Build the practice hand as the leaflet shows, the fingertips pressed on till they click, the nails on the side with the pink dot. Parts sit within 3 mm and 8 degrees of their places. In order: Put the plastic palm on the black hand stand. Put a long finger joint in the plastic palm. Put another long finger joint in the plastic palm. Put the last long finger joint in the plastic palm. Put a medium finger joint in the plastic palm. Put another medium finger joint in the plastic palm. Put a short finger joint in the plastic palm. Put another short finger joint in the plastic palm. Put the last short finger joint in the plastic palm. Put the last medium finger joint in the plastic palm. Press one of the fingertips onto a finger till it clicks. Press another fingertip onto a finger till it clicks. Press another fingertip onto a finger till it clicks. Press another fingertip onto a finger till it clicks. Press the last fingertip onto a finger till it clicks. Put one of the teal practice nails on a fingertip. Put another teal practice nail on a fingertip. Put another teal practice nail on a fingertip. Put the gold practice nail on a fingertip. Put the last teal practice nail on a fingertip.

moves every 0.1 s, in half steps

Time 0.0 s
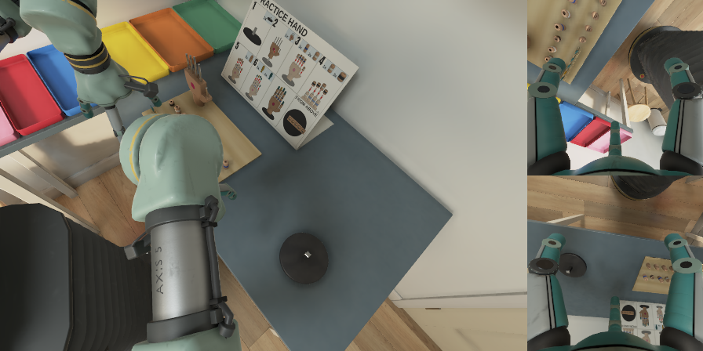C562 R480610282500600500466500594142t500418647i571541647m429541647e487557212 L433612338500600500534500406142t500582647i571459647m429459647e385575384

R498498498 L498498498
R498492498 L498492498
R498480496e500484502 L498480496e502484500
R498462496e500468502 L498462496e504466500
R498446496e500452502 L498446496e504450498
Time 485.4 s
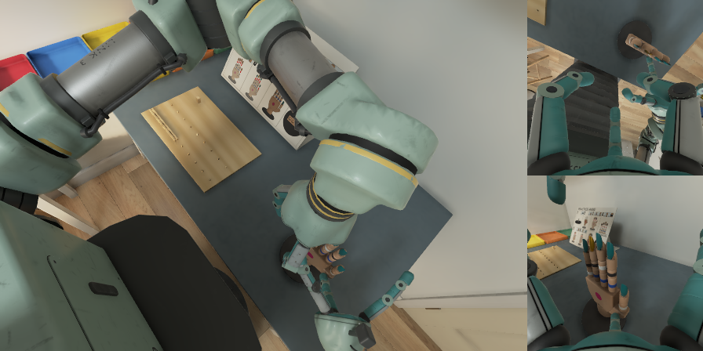C562 R549620270515500599586550487142t500391627i596555629m404555628e522642147 L522597277499600500599501513070t500543647i537479646m463479646e485542336

R498496502
hold
hold
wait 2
R496498498m501499501
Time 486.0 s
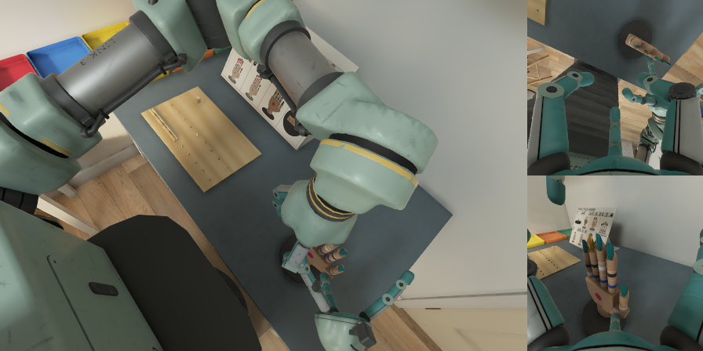C562 R549620270515500599585550487142t500391627i596555629m404556628e522642147 L522597277499600500599501513070t500543647i537479646m463479646e485542336

R492500496
R489502489
R485502485
R481504477
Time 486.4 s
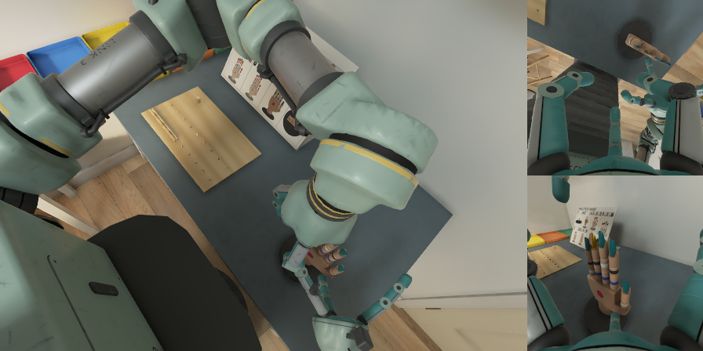C562 R548621268515500599585550487142t500391627i596555629m405555629e520641145 L522597277499600500599501513070t500543647i537479646m463479646e485542336

R478506471
R478508463
R485512457
R499510450
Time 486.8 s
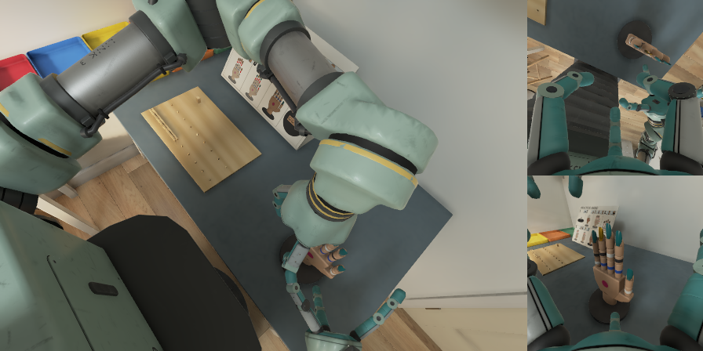C562 R545623261515500599586550487142t500391627i596555629m405555629e517636136 L522597277499600500599501513070t500543647i537479646m463479646e485542336

R515506445
R527504444
R531504446
R531502450
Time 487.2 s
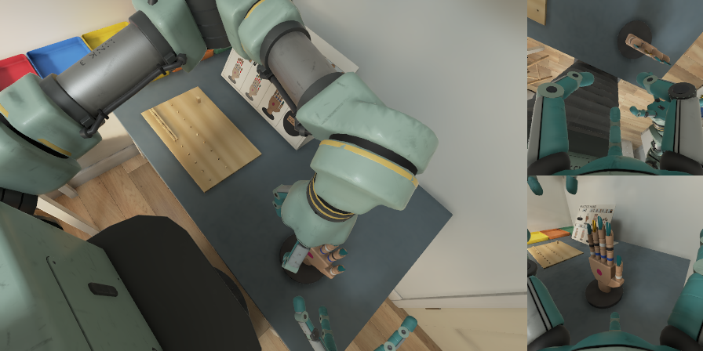C562 R549624251514500599586550487142t500391627i596555629m405555629e524620124 L522597277499600500599501513070t500543647i537479646m463479646e485542336

R527500454
R523500457
R518500461
R516500467
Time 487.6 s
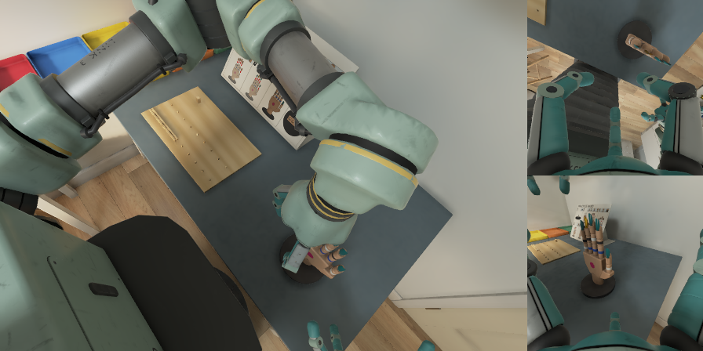C562 R554625242514500599586550488142t500391627i596555629m405555629e532604118 L522597277499600500599501513070t500543647i537479646m463479646e484542336

R516500471
R511500477
R509498483
R507498488
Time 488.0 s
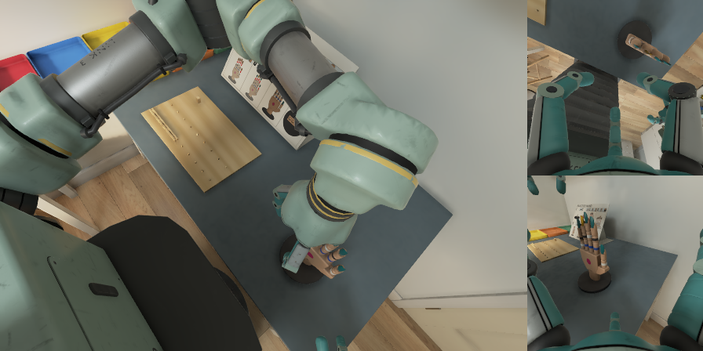C562 R557625238514500599586550487142t500391627i596555629m405555629e535596116 L522597277499600500599501513070t500543647i537479646m463479646e484542336

R504498492
hold
hold
hold
L492496502t500504500i504498500m496498500
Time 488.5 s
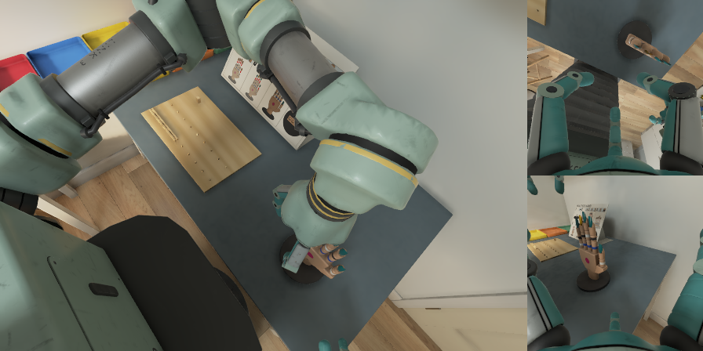C562 R558626237515500599586550487142t500391627i596555629m405555629e536595116 L522597277499600500599501513070t500543647i537479646m463479646e484542336

L488496503t500513500i511493500m489493500
L481496509t500520500i518489500m482489500
L475496517t500525500i522487500m477487500
L466496524t500527500i524486500m476486500
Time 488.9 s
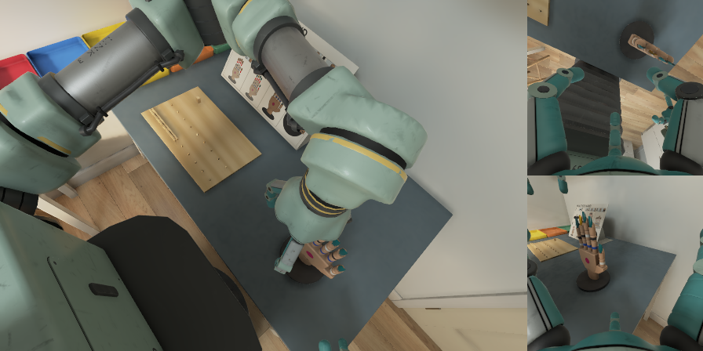C562 R558626237515500599586550487142t500391627i596555629m405555629e536595116 L520596279499600500599501513107t500562647i553469647m447469647e482542338

L460496530i518490500m482490500
L452494537
L447494543t500504500
L449494545t500501500
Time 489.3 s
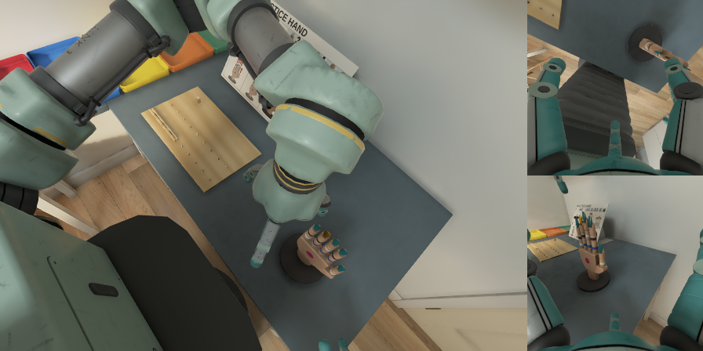C562 R558626237515500599586550487142t500391627i596555629m405555629e536595116 L512596285499600500599501513142t500582647i571459647m429459647e475542344

L453494543e450508537
L458494536
L460496528
L469496520
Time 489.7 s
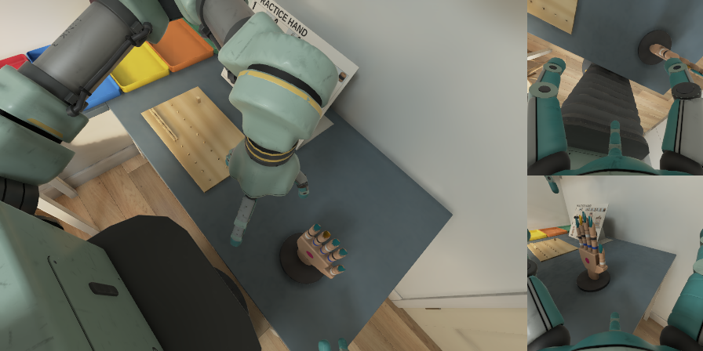C562 R558626237515500599586550487142t500391627i596555629m405555629e536595116 L504595292499600500599501513142t500582647i571459647m429459647e466543350

L477496517
L483496513
L487498511
hold
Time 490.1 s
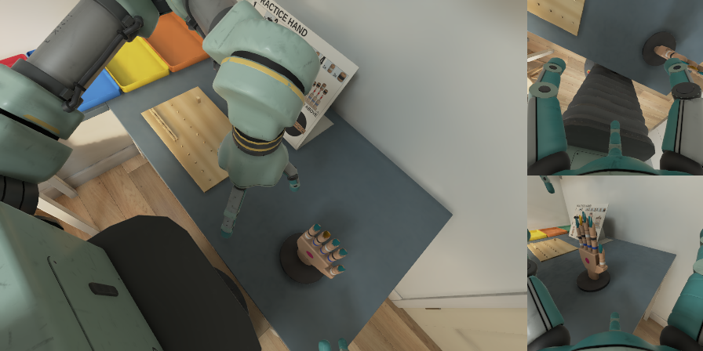C562 R558626237515500599586550487142t500391627i596555629m405555629e536595116 L500595295499600500599501513142t500582647i571459647m429459647e462543353

hold
hold
hold
hold
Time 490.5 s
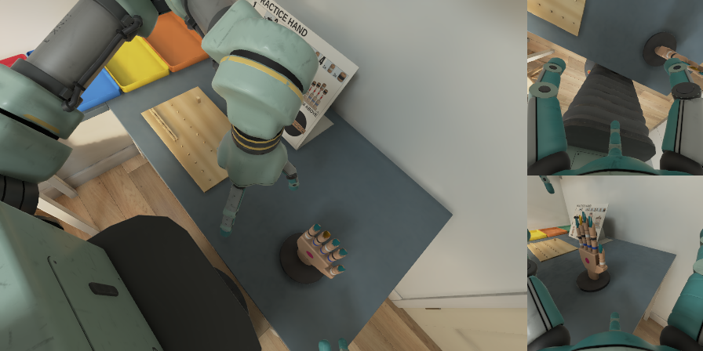C562 R558626237515500599586550487142t500391627i596555629m405555629e536595116 L500595295499600500599501513142t500582647i571459647m429459647e461543353

hold
hold
hold
hold
